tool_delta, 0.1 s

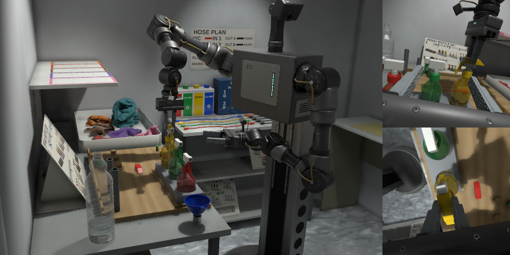R -81 451 1528, 0 100 0, -95 0 -32, 21. L 78 473 1462, -99 -9 -13, -13 0 99, 86. Base. Camera 695, 1 29 96, 100 -2 0

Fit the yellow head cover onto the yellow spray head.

R500500502500500500521 L500500500 B500500500
